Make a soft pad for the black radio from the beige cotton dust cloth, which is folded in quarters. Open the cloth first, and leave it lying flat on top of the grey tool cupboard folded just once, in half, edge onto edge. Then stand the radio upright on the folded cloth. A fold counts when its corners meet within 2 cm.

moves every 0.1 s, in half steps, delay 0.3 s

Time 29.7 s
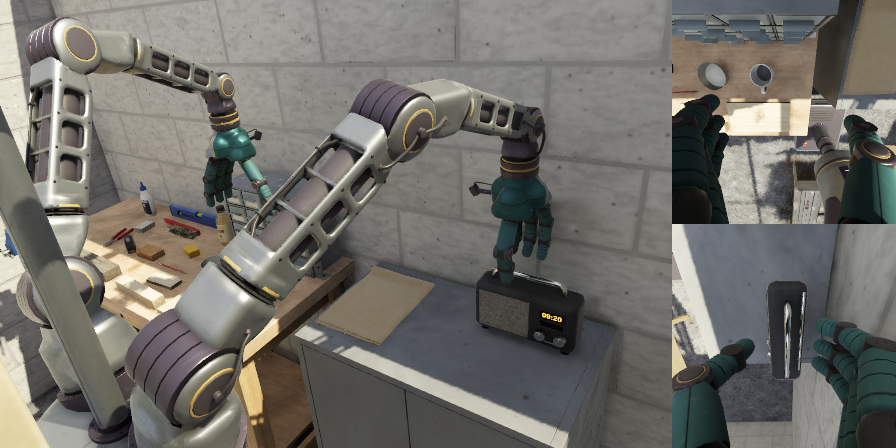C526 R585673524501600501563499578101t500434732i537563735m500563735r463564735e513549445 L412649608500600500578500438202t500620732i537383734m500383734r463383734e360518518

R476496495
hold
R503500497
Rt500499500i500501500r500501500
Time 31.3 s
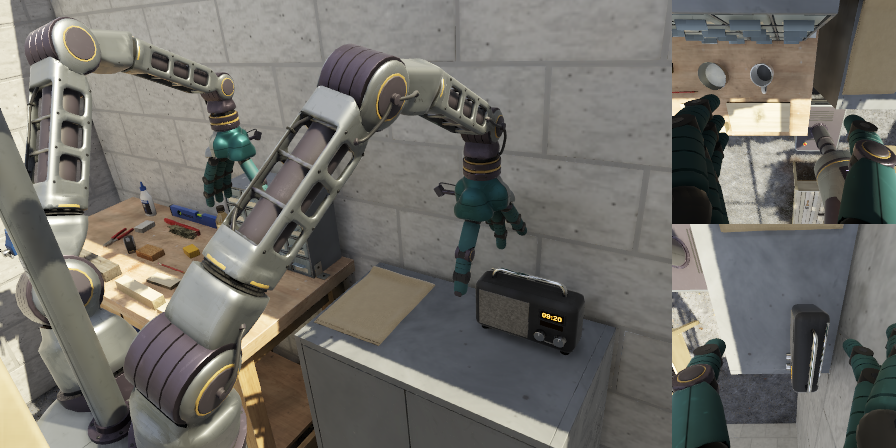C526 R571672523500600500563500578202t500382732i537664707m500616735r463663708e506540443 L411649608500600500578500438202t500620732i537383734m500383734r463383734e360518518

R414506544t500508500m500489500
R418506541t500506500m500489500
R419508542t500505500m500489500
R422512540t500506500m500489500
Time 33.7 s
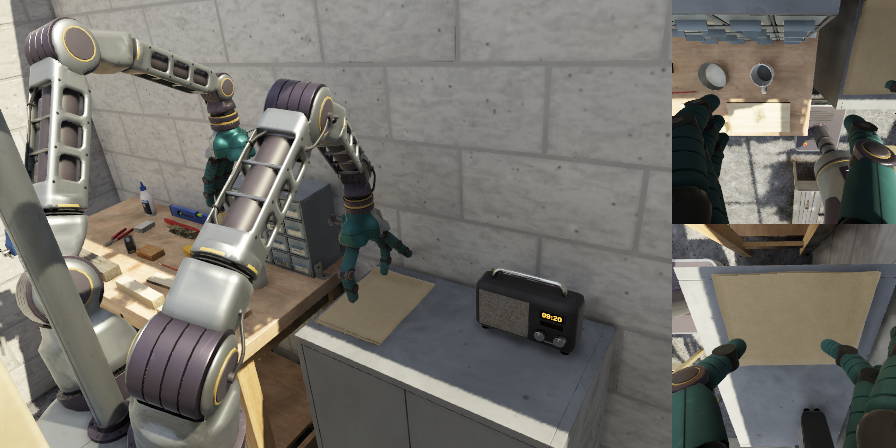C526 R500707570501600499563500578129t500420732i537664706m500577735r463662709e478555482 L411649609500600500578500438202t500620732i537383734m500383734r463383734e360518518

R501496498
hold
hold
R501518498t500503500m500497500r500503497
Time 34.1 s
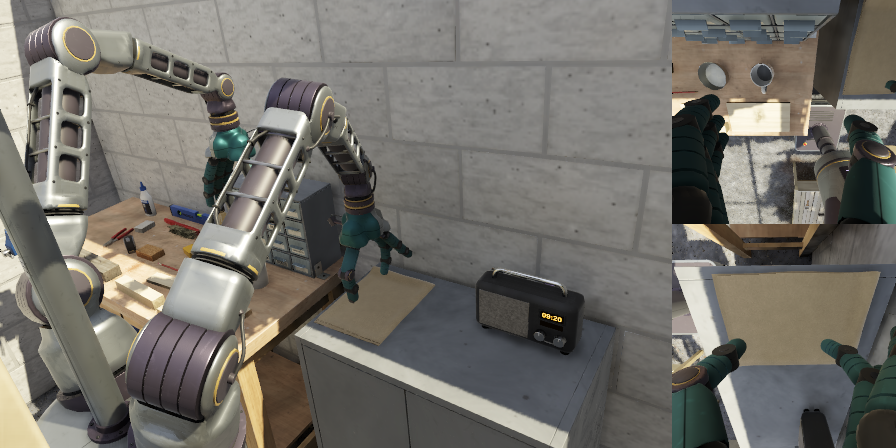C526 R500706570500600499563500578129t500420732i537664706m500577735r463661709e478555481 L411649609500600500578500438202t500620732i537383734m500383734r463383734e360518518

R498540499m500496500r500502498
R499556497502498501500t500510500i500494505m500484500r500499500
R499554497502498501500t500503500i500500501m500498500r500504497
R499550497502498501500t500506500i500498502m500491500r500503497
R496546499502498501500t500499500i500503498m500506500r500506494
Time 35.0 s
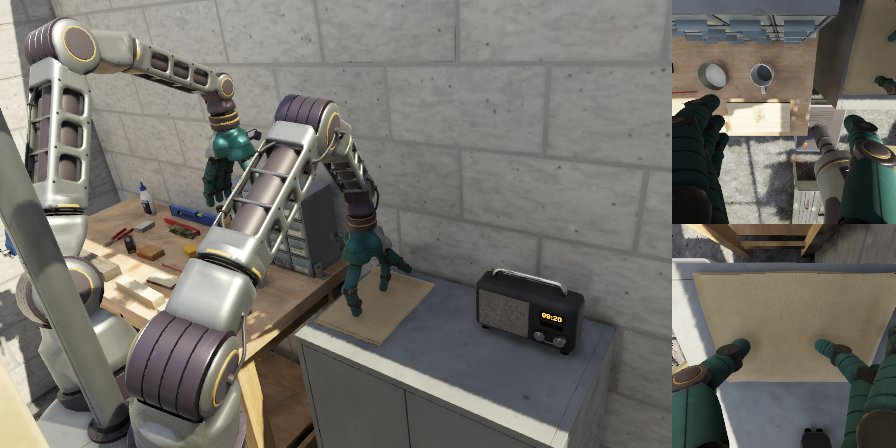C526 R499723571499600499561501579114t500426732i537663707m500569735r463658712e480566487 L411649609500600500578500438202t500620732i537383734m500383734r463383734e360518518

Rr500504496
Rr500504496
R499500497
R499504497r500504497
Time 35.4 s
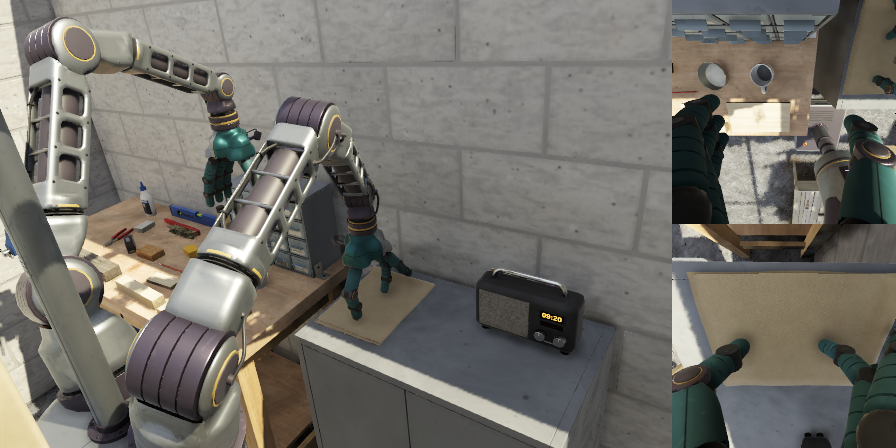C526 R499723571500600500561500579119t500425732i537664707m500572735r463659712e480565487 L411649609500600500578500438202t500620732i537383734m500383734r463383734e360518518

R500506496r500504497
R501506496r500506494
R501504496r500506494
hold
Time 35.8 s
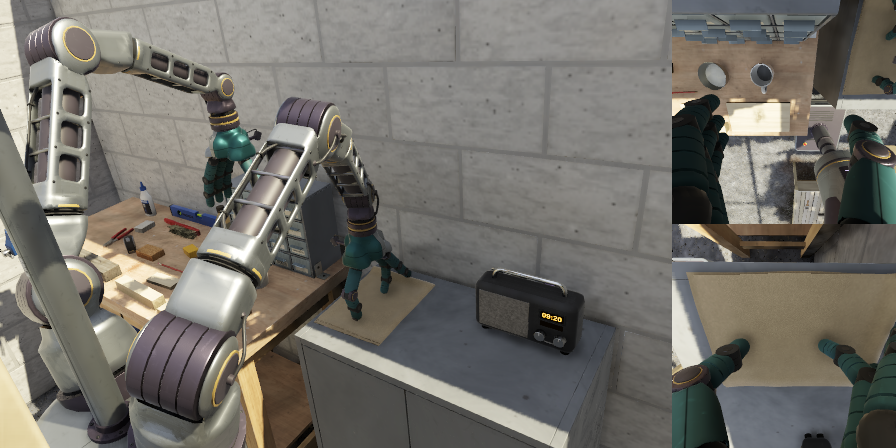C526 R499724571500600500561500579119t500425732i537664707m500572735r463657713e480566487 L411649609500600500578500438202t500620732i537383734m500383734r463383734e360518518

hold
R500502494499502502500
R505504481497516501500
R511504466497530501500m500501500
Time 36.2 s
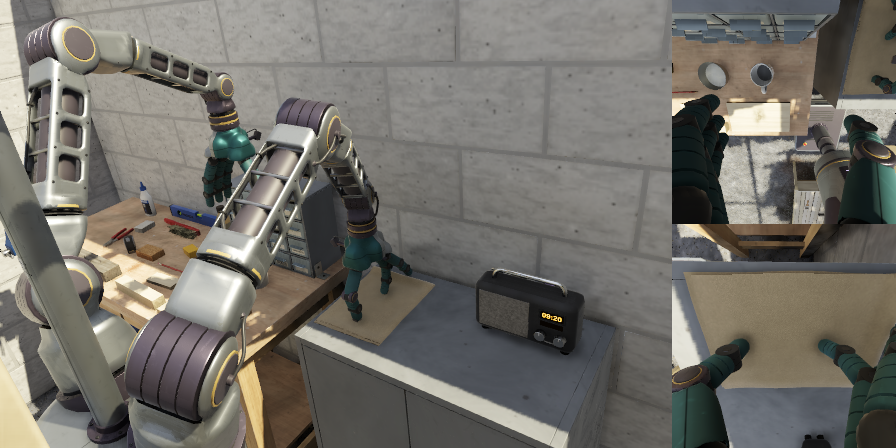C526 R499725571500600501561499579119t500425732i537664707m500572734r463664707e480566487 L411649609500600500578500438202t500620732i537383734m500383734r463383734e360518518

R516504455497538501500t500499500
R516504453497540501500m500501501
R516504453497540501500
R515504456497538501500 L501496498
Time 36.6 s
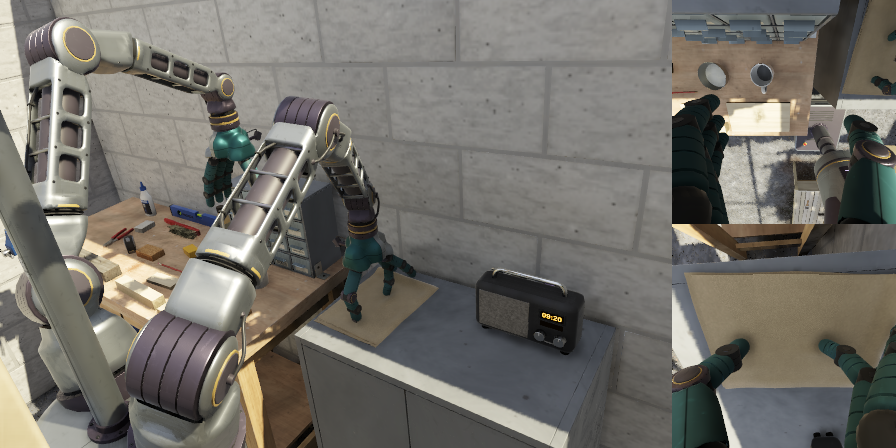C526 R501725566500600501574500567119t500425732i537664707m500573734r463664706e479563486 L411649609500600500578500438202t500620732i537383734m500383734r463383734e360518518

R514506458497538501500t500498499
R512506464497538501500
R510506468497540501500
R508504473497540503500t500498500m500500501
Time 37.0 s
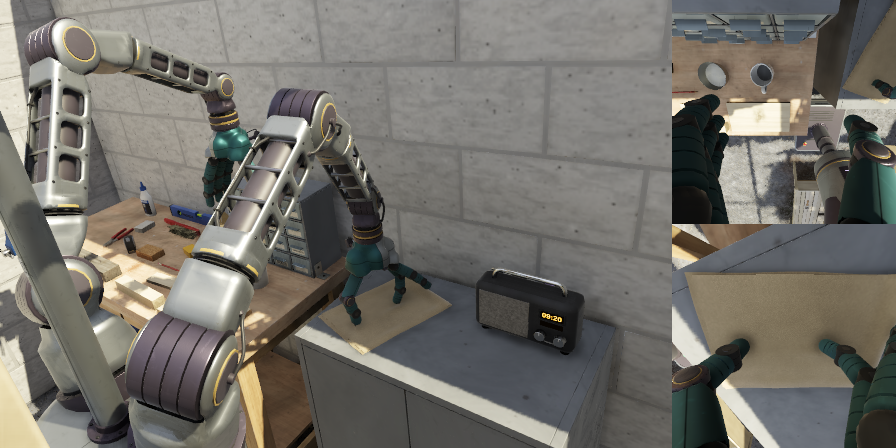C526 R504725560500600501588499547120t500425732i537664707m500573735r463664706e478559484 L411649609500600500578500438202t500620732i537383734m500383734r463383734e360518518

R506504479497540503500
R505506482497538501500
R498506482497538501500t500500501
R495506479497540503500m500499500
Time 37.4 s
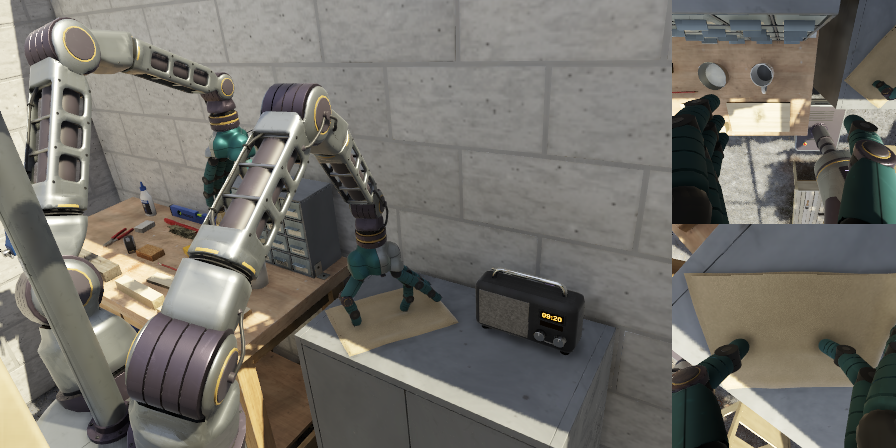C526 R506725555501600501598499517121t500424731i537664707m500573735r463664706e475556484 L411649609500600500578500438202t500620732i537383734m500383734r463383734e360518518

R490504477499540504500
R490506475499540502500t500501500
R491506469499540502500t500504500i500498502m500495500r500497503
R496504462499540502500t500506500i500492507m500492500r500491508
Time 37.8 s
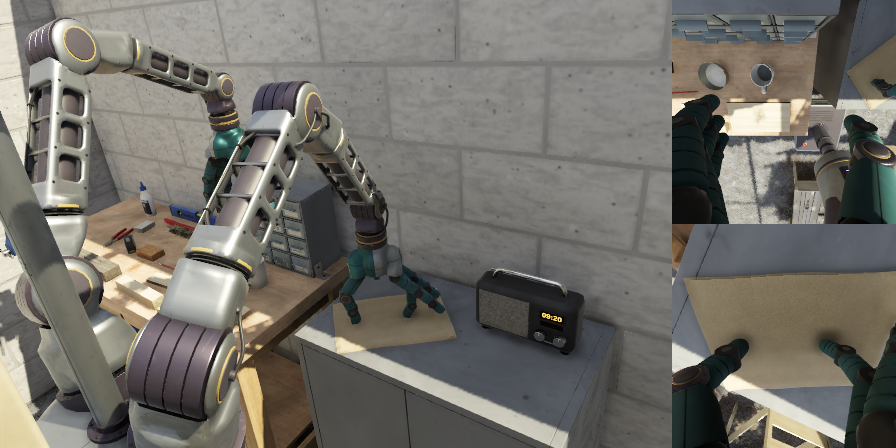C526 R505725552501600500599499490121t500424732i537664707m500573735r463664706e471555485 L411649609500600500578500438202t500620732i537383734m500383734r463383734e360518518

R501504458499538502500t500505500i500489509m500493500r500490508
R505504459499538502500t500504500i500490508r500490508 L501496496
R508504462499538502500t500504500i500494505r500490508
R512504464499538502500t500504500i500496503m500499501
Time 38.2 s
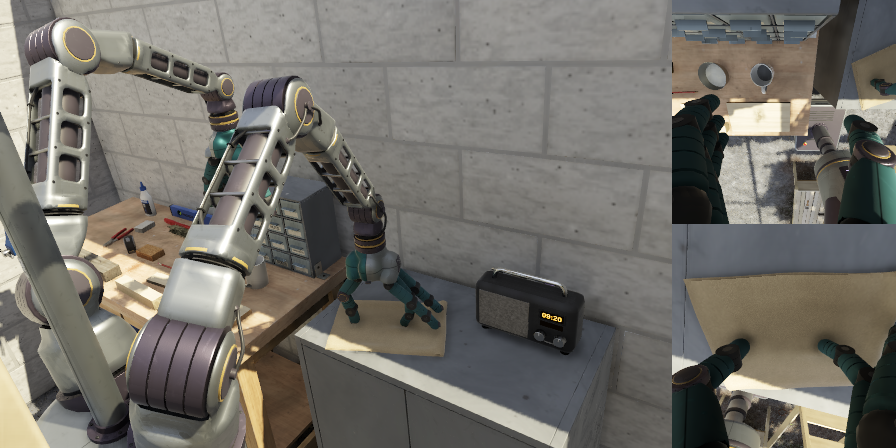C526 R504725547501600500594500466113t500427732i537659711m500568734r463659711e468552484 L411649609500600500578500438202t500620732i537383734m500383734r463383734e360518518

R530504456499528502500i500500499r500498501
R551506445499516502500t500503500i500505496m500500501r500503497
R570506437499508502500t500503500i500504497m500501501r500506495
R577504435t500504500i500503498m500501500r500507495
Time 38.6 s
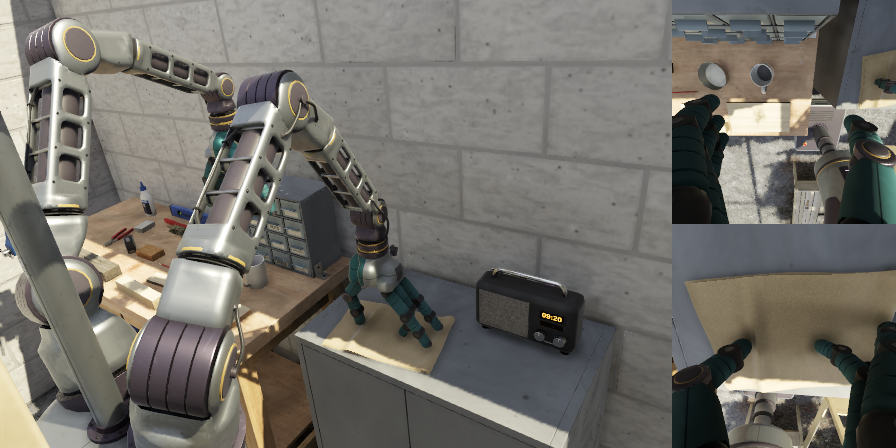C526 R506725540500600500582500442106t500430732i537650718m500564734r463648720e467550483 L411649609500600500578500438202t500620732i537383734m500383734r463383734e360518518

R578504436i500502498r500506496
R573506438i500503497r500505496
R548504459500502500500t500503500i500503497m500502501r500503497
R519504479i500503498m500502501r500503498
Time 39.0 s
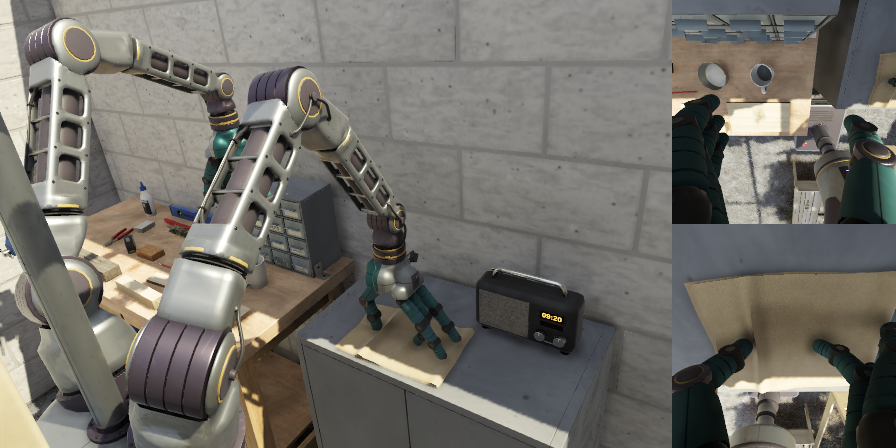C526 R519725529500600499579500438102t500432732i537655714m500561734r463654715e477549477 L411649609500600500578500438202t500620732i537383734m500383734r463383734e360518518

R502504494t500503500
Rt500503500i500501499m500502501r500501499 L499496497
R501494498t500504500i500502498m500499501r500502498
R498476499t500512499i500499500m500488499r500500499
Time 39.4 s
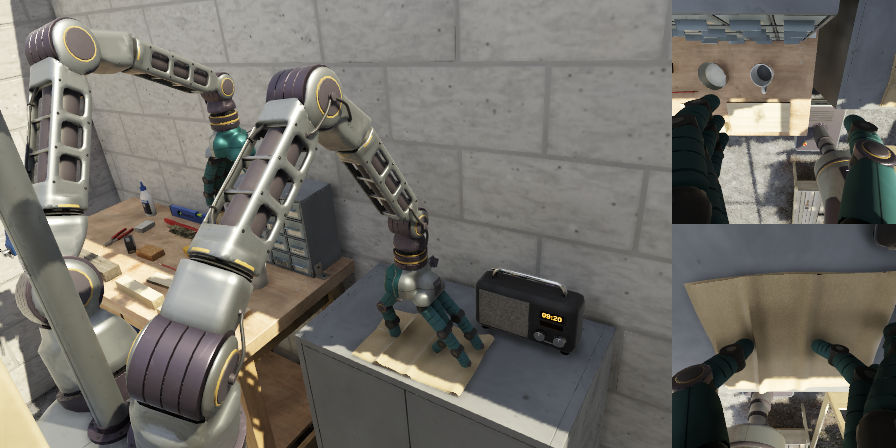C526 R527725523500600500578500438099t500433732i537660710m500560733r463660710e481549475 L411649609500600500578500438202t500620732i537383734m500383734r463383734e360518518

R492454503500498500500t500520497i500492506m500474496r500499501
R478446513t500528495i500490508m500462491r500494504 L500496496
R463452524500498500500t500527495i500490508m500466492r500493505
R461472528t500496503i500511491m500509505r500511491
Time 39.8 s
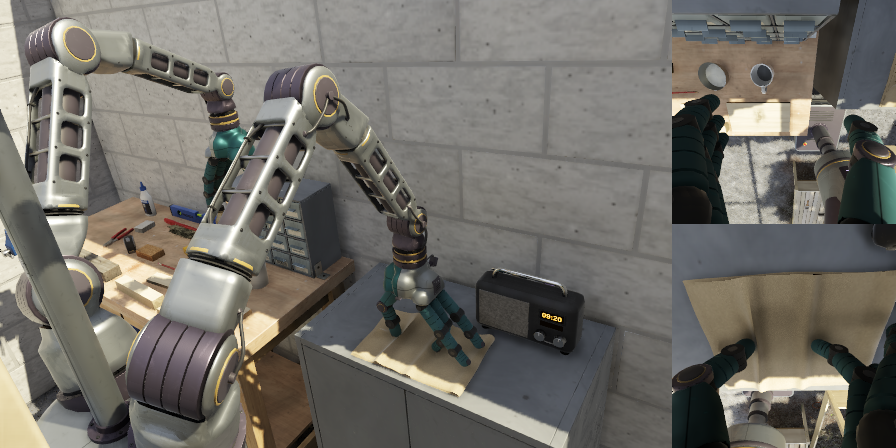C526 R527722523500600499578500438084t500440731i537659711m500553733r463655714e479546473 L411649609500600500578500438202t500620732i537383734m500383734r463383734e360518518

R476488517t500493504i500513489m500518508
Rt500493504
Rt500500501
hold
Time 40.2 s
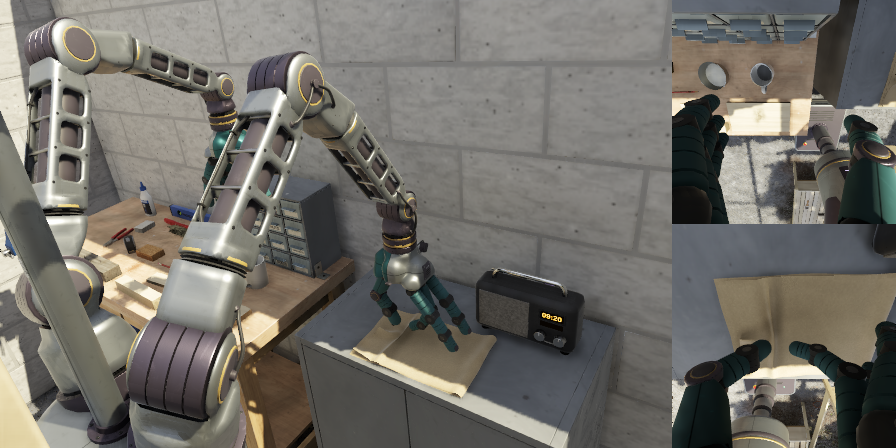C526 R519714528500600500579499438052t500456731i537660710m500536733r463661710e473542474 L411649609500600500578500438202t500620732i537383734m500383734r463383734e360518518

hold
hold
R485508516500496500500t500497500m500504500
R474518535501492498500t500491500m500510500
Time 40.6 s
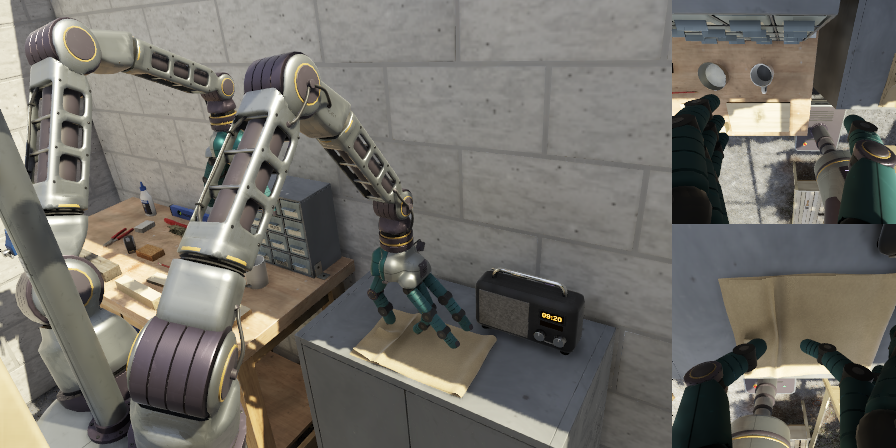C526 R520715528500600499579500439057t500455732i537664707m500541734r463663708e473542474 L411649609500600500578500438202t500620732i537383734m500383734r463383734e360518518

R467526541501492498500t500490500m500510500
R472526534501494498500t500493500
R482528519
R490526509
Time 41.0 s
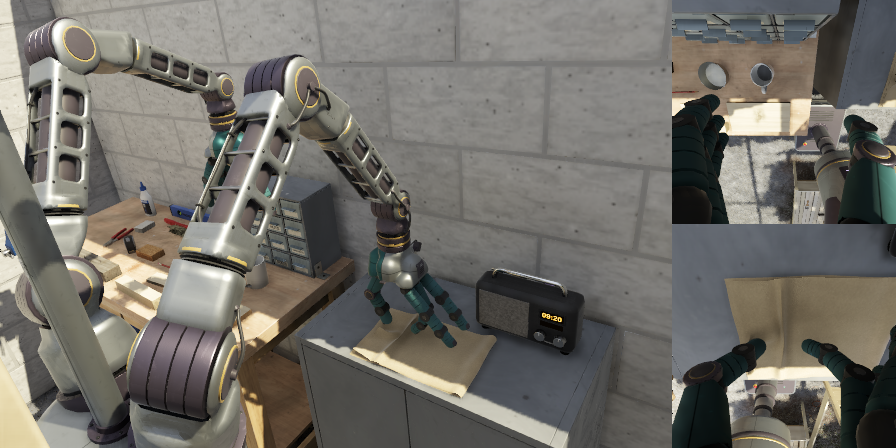C526 R516717533500600500581499441068t500451732i537664706m500547735r463663708e471546478 L411649609500600500578500438202t500620732i537383734m500383734r463383734e360518518

R496516499
hold
hold
R501496498
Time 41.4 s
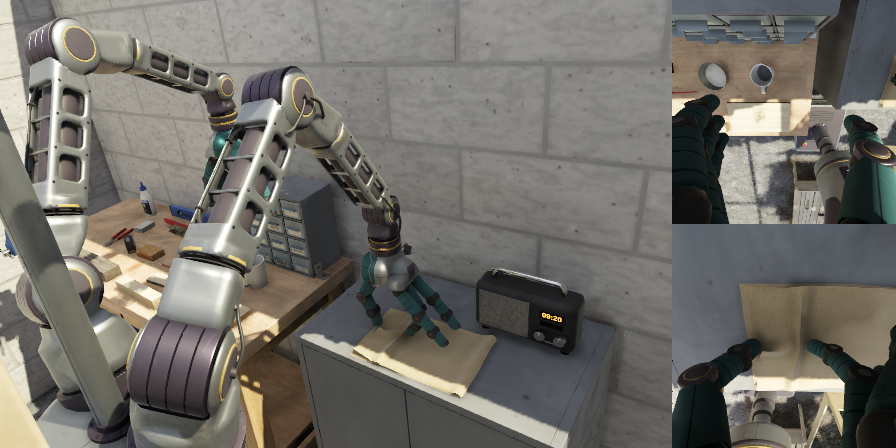C526 R513724537501600499582499443077t500446732i537664706m500551735r463663708e469550482 L411649609500600500578500438202t500620732i537383734m500383734r463383734e360518518

hold
R501500498
hold
R500500496
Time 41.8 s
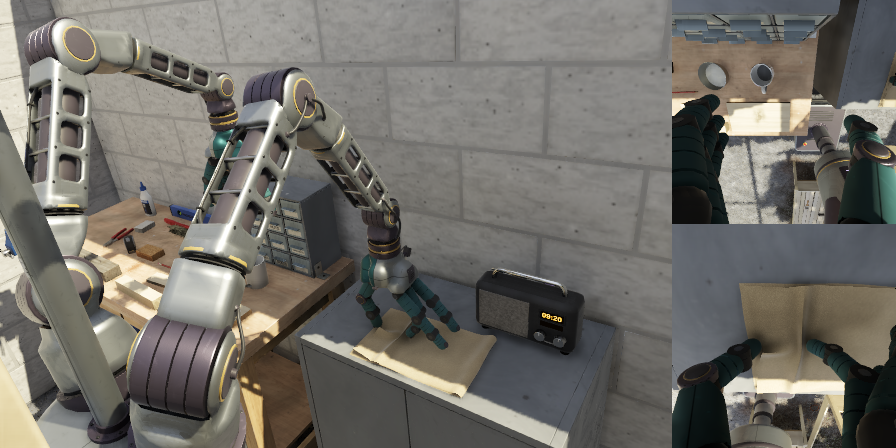C526 R513724537501600500582499443077t500446732i537664706m500551735r463663708e470550481 L411649609500600500578500438202t500620732i537383734m500383734r463383734e360518518

hold
hold
R501498498
hold
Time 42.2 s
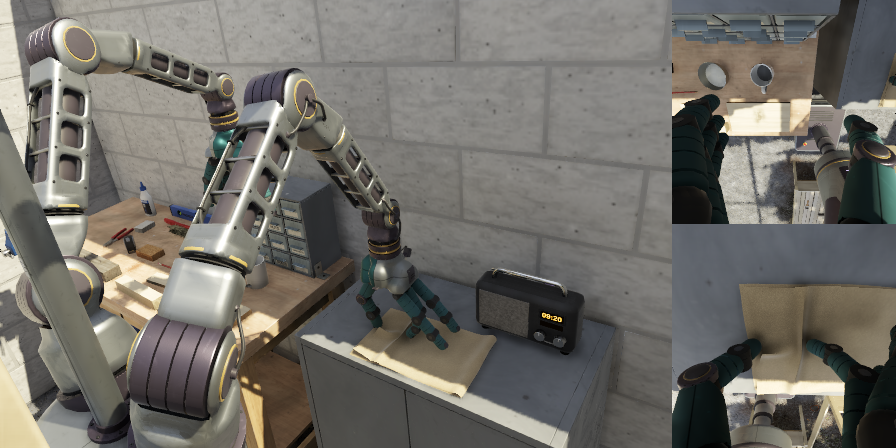C526 R513724537501600500582499443077t500446732i537664706m500551735r463663708e470550482 L411649609500600500578500438202t500620732i537383734m500383734r463383734e360518518

hold
hold
hold
R500500496
R499502497499500497500t500499500
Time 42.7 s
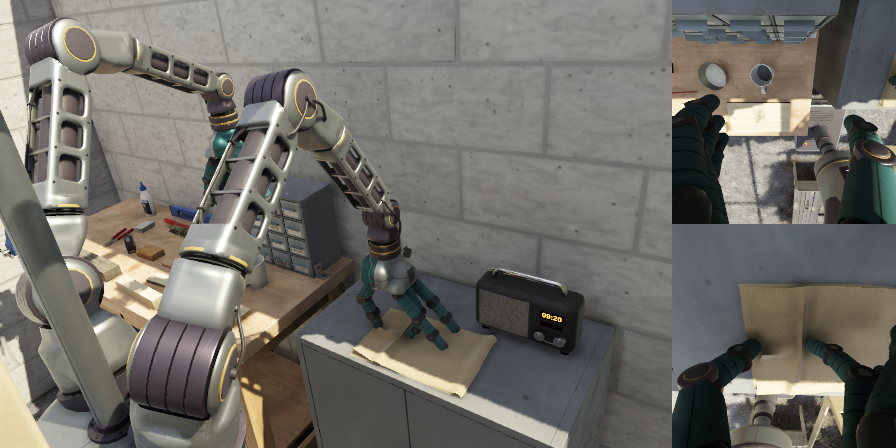C526 R513724537501600500582499443077t500446732i537664706m500551735r463663708e470550482 L411649609500600500578500438202t500620732i537383734m500383734r463383734e360518518

R501504498
hold
R501500496
hold
Rt500498501 L501496496
